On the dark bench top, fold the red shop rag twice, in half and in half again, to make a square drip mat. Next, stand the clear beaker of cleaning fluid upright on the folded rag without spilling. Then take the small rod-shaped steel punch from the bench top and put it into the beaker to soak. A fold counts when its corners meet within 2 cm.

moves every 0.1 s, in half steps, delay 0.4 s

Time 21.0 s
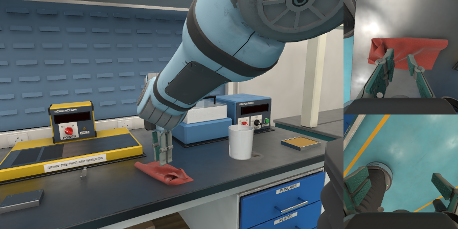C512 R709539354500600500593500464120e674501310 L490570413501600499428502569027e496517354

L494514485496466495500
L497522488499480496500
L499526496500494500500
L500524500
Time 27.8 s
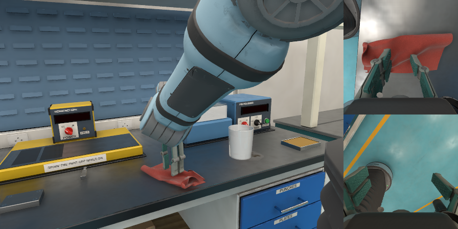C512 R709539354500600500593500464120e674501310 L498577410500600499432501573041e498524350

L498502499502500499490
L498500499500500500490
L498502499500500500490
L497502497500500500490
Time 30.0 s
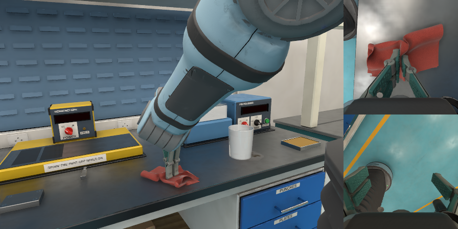C512 R709539354500600500593500464120e674501310 L497578409500600500432500574004e496525349

L477454529511500511500
L474478532517500516500
L490500515520500521500
L510516493525500524500
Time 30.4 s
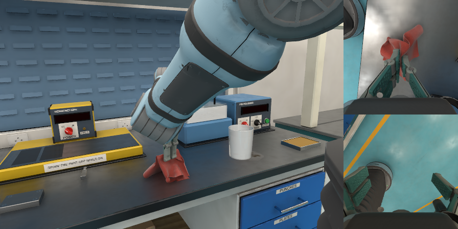C512 R709539354500600500593500464120e674501310 L495564410497600504432495573004e494522350

L519526480527500524500
L520530476527500524500
L521532478525500524500
L521532478523500523500
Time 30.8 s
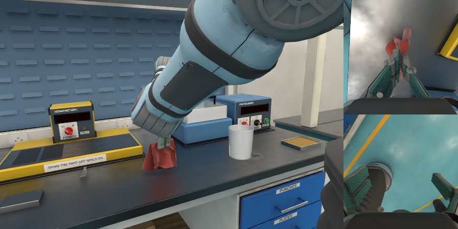C512 R709539355500600500593500464120e674501310 L491558416486598515434480572004e494521350

L521532478525500522500
L521532478525500524500
L521530478525500524500
L521528478525500524500
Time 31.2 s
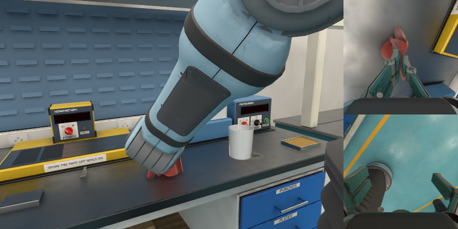C512 R709539354500600500593500464120e674501310 L495564411469589534440454565004e494533339

L522530475528498525500
L525530472528498525500
L527530470525500524500
L529528469523502523521
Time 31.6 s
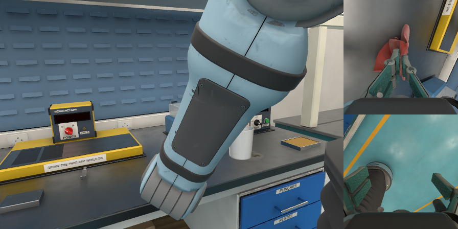C512 R709539354500600500593500464120e674501310 L500571407455574550450433554004e502545326

L519512480514502515500
L505494495
L499486502
L502486499
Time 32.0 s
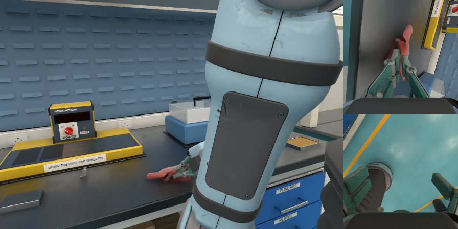C512 R709539354500600500593500464120e674501310 L505577401442554562463416539003e515553310

L517486481
L530486465
L524490473
hold
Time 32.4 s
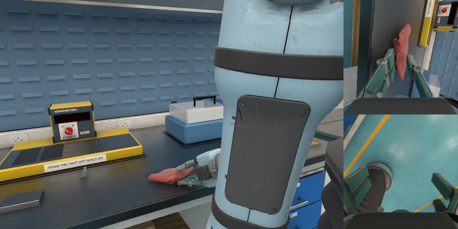C512 R709539354500600500593500464120e674501310 L507577399440546565469411534025e519555306

hold
hold
hold
hold
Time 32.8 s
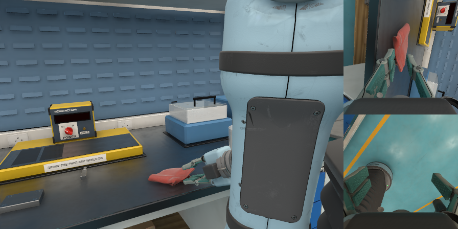C512 R709539354500600500593500464120e674501310 L512574394440546565469411534025e524555301

L502506491502496499504
L501512489502494499500
L488510503500494500500
L473506522
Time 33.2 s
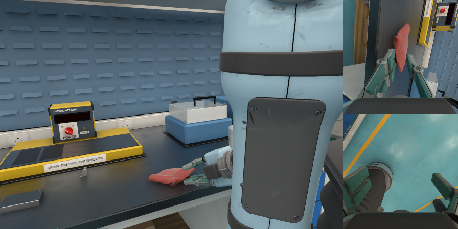C512 R709539355500600500593500464120e674501310 L512574394440546565469411534025e524555301

L467504532500500500500
L471502531500502500486
L486504516
L499508502500500500474
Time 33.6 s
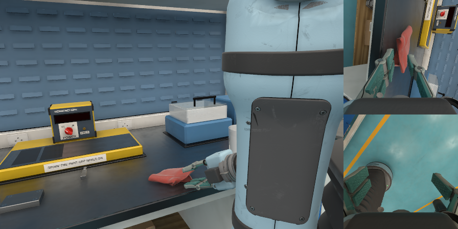C512 R710539354500600500593500464120e674501310 L511576393437545563468411532029e525555301

L503510497
L503510497
L501506498
hold
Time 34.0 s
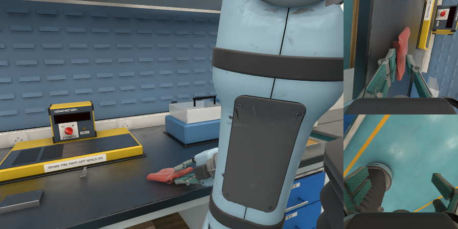C512 R709539355500600500593500464120e674501310 L505577399437545563468411532015e519554306

hold
hold
L497482503491500490500
L491466507480500479500
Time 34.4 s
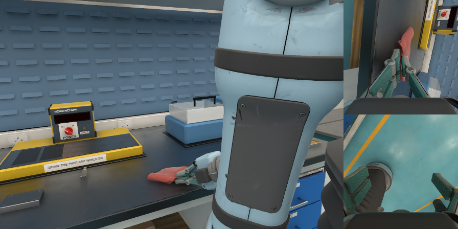C512 R709539354500600500593500464120e674501310 L506579398437545563468411532002e520555306

L487458514474500474500
L483454519472498475500
L476452525472500475500
L471452531472500475500
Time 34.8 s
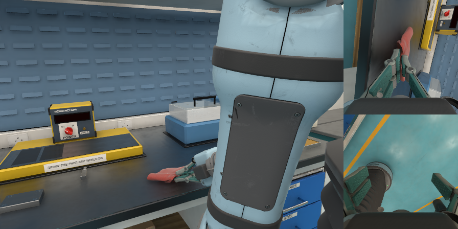C512 R709539354500600500593500464120e674501310 L505577399440551561464414536002e518554307

L466452534472500475500
L462454535472500473500
L461456538474500472500
L461462538477500475500
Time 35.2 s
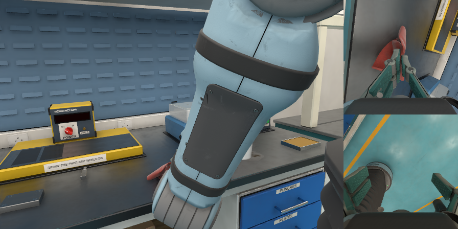C512 R709539354500600500593500464120e674501310 L501567403452573549449431552002e505548322

L462468535477500477500
L465476532478506481500
L481486520481542499500
L495494505481580516500
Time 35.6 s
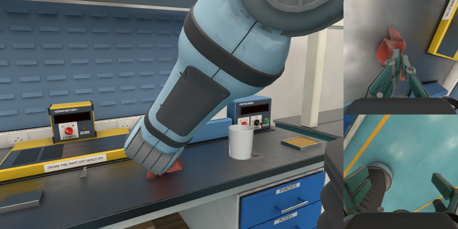C512 R709539354500600500593500464120e674501310 L493558411468589532437455563002e493532340

L500496500481596522500
L499498498479596520500
L498500501479598520500
L498500501477598523500
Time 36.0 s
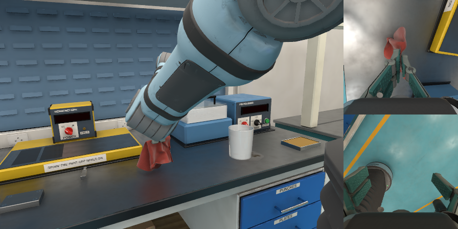C512 R709539355500600500593500464120e674501310 L487554417479596521451472582002e492521349

L500500500477598523500
L500500500479598522500
L500500500479598520500
L500498500479598520500
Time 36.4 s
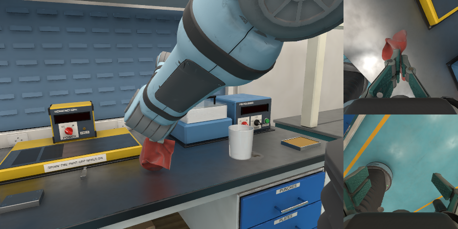C512 R709539354500600500593500464120e674501310 L487554417479596521525484596002e491521349

L500498500479598522500
L500500500479598522500
L501500498477598523500
L499500498479596522500
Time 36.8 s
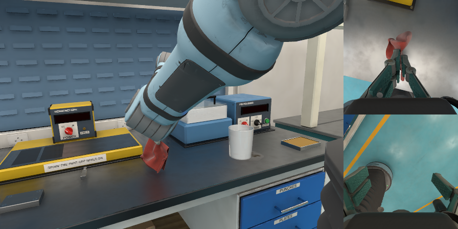C512 R709539354500600500593500464120e674501310 L487554417480596521585507553002e492521349

L500500500479598520500
L500500500481590522500
L497500503497556526500
L492502508516518527500
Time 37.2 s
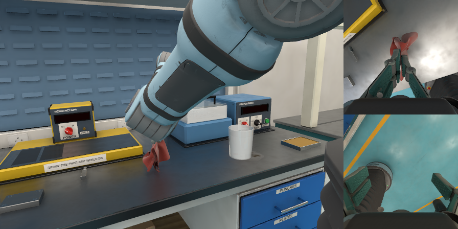C512 R709539354500600500593500464120e674501310 L487554417479595521595525480002e492521349

L490502509524504527500
L494502508525500522500
L495500505516500514500
hold
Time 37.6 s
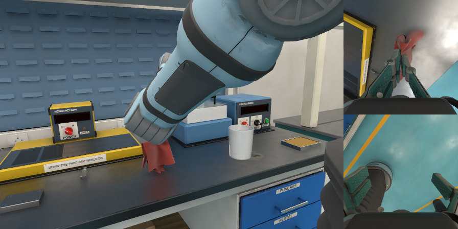C512 R709539354500600500593500464120e674501310 L487554418473593526566537434002e491522348

hold
hold
hold
hold
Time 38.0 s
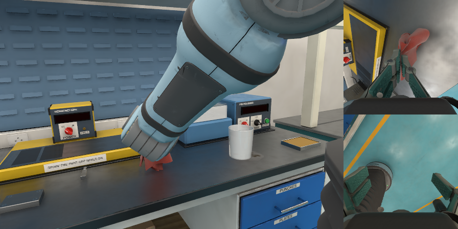C512 R709539354500600500593500464120e674501310 L485554419462584539559554440002e491527343

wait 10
L501494489511490495500
L500486479522480490500
L501482475525478485500
L501482475523478485500
L502482477523478485500
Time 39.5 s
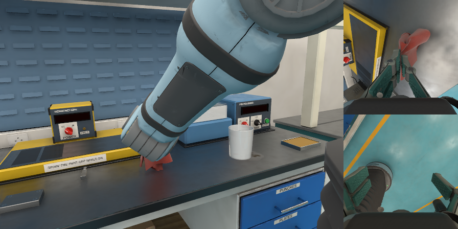C512 R709539354500600500593500464120e674501310 L485554419462584539559554440002e491527343

L500484477524478483500
L502486477524476483500
L502488477522476483500
L502494477523478485500
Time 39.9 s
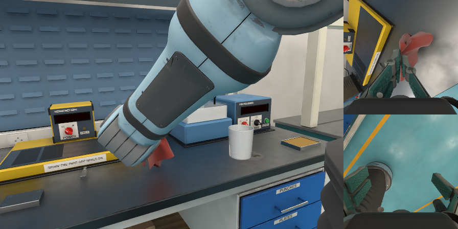C512 R709539354500600500593500464120e674501310 L486551414462579548572558461002e482526336

L502500477523478485500
L504502476522478483500
L504502476522478483500
L502502477525476485500
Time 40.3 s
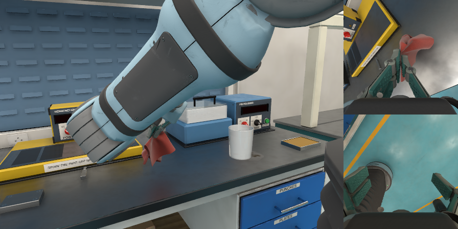C512 R709539354500600500593500464120e674501310 L486547409462574556583554485002e474522330

L502502477525476485500
L502502477525476485500
L500502479522478488500
L501500487512486492500
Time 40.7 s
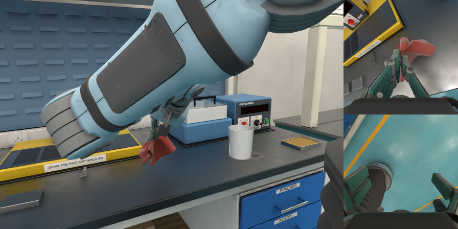C512 R709539354500600500593500464120e674501310 L487547404461568562589545508002e469518325

hold
hold
hold
hold
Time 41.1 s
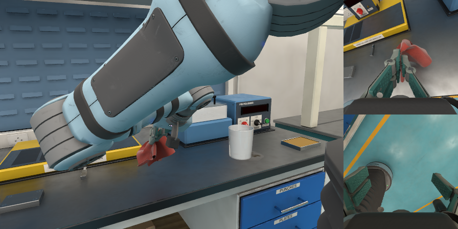C512 R709539354500600500593500464120e674501310 L487548399456560567590531530002e468521320

L500500500502500499500
hold
hold
hold
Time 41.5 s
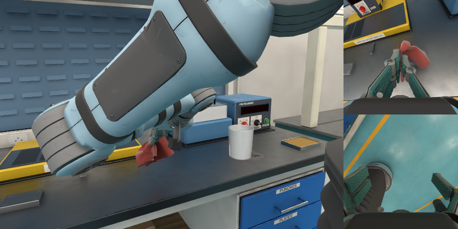C512 R709539354500600500593500464120e674501310 L487548398456560567590530533002e469522320

hold
L494502502511492501500
L488506503521484502500
L488506503528482505500
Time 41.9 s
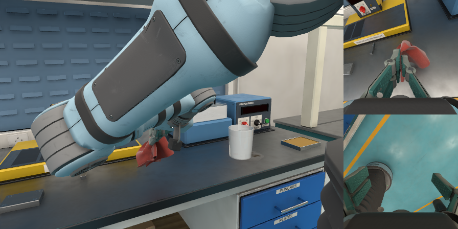C512 R709539354500600500593500464120e674501310 L487548398456559567590529533002e469522320

L487506504530482504500
L487506504528480505500
L488506503528480505500
L488506503528482505500
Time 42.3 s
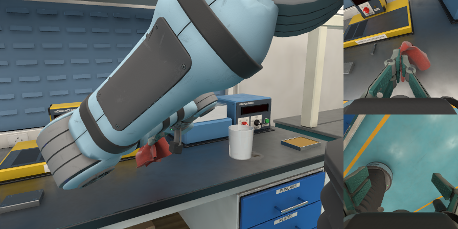C512 R709539354500600500593500464120e674501310 L486548399452554569588527540002e472527318

L487508504528482505500
L487508506528482505500
L489508505530482504500
L489506505528482505500
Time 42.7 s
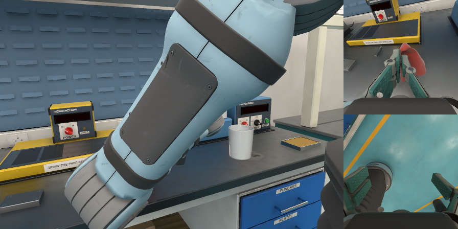C512 R709539354500600500593500464120e674501310 L483550400440538571580519557002e482539312

L489506505526482503500
L494504502517490501500
hold
hold
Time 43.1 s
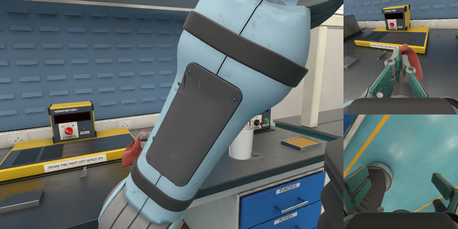C512 R709539354500600500593500464120e674501310 L480551402430521568571508570002e492546310

hold
L500500500
hold
hold
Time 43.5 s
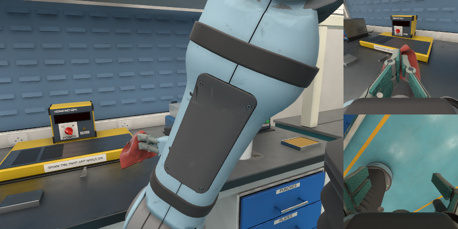C512 R709539355500600500593500464120e674501310 L479552402424512564565500576002e497548311

hold
hold
hold
hold
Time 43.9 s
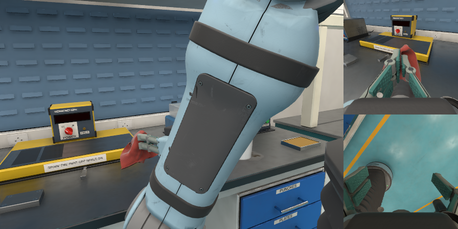C512 R709539354500600500593500464120e674501310 L479552402424512564565500576002e497548311

hold
hold
hold
hold
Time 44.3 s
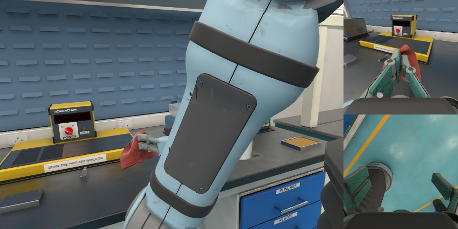C512 R709539354500600500593500464120e674501310 L479552402424512564565500576002e498548311

hold
hold
hold
hold
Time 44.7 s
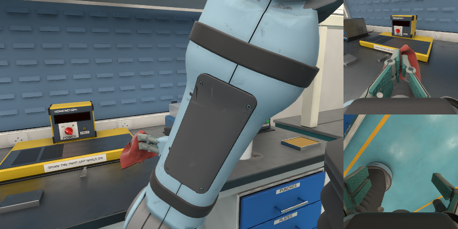C512 R709539354500600500593500464120e674501310 L479552402424512564565500576002e498548311

hold
hold
hold
hold
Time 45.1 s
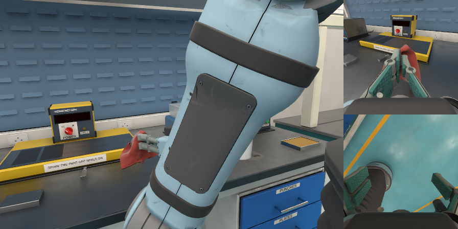C512 R709539354500600500593500464120e674501310 L479552402424512564565500576002e497548311

hold
hold
hold
hold
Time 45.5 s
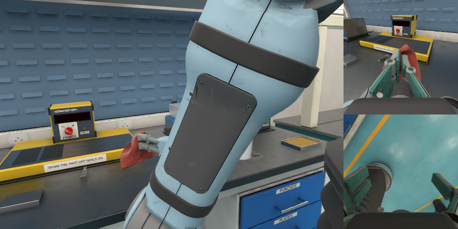C512 R709539354500600500593500464120e674501310 L479552402424512564565500576002e497548311

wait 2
L500492506487506506500
L501486512474514511500
L502484514471518514500
L500484515473518514500
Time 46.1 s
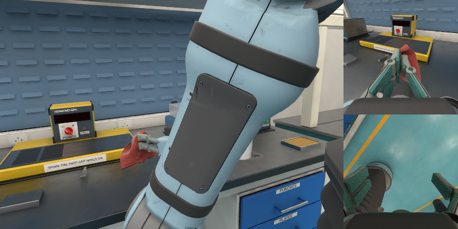C512 R709539354500600500593500464120e674501310 L479552402424512564565500576002e497548311

L500484515472516512500
L500482515471518514500
L500482515471518514500
L500484515471516514500
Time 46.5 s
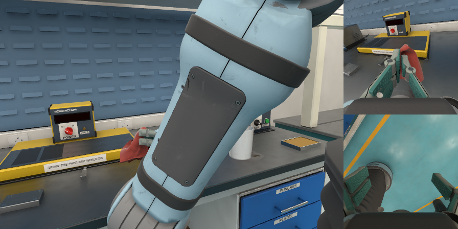C512 R709539354500600500593500464120e674501310 L479550405430518569571519568002e493546312

L500486515472516512500
L500486515472518512500
L500490516470518512500
L500496516470516512500
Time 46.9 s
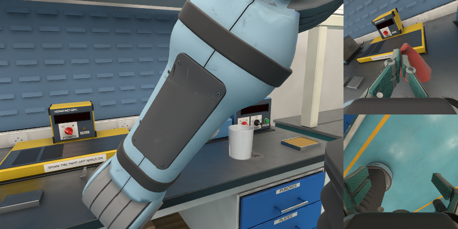C512 R709539354500600500593500464120e674501310 L479546408437527573576540551002e485540315

L502498516471518514500
L502496516473518514500
L500496516470518512500
L500498516470518512500
